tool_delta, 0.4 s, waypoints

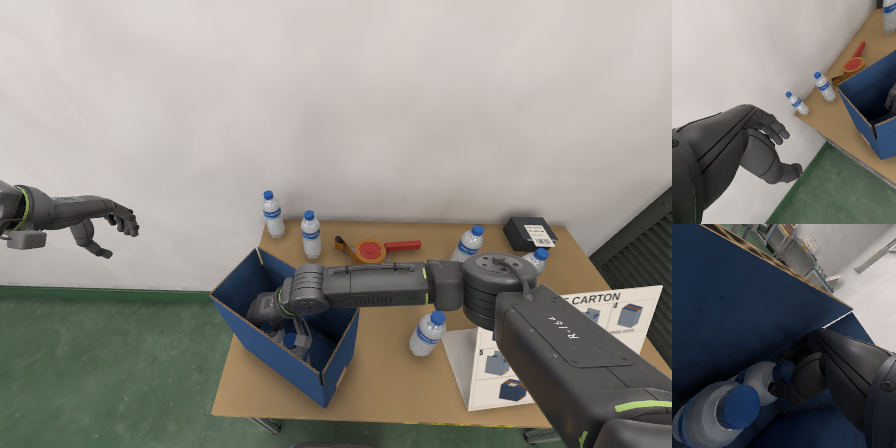R -150 597 241, -6 100 5, -100 -6 3, 22, tips 13 22 104, 17 56 105, 3 57 105, -10 50 102, -23 53 92. L -374 362 295, 0 100 0, -31 0 -95, 37, tips 12 -15 104, 18 -64 105, 4 -64 105, -10 -64 102, -23 -66 92. Base. Head 1 47. Camera 794, 0 73 68, 100 0 0

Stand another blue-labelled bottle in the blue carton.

R501500505500500500485t500517495i499490497m501492497r500500500 L500500500500500500504t500503500i500497500m500496500r500497500l500497500 B500500500 E499500
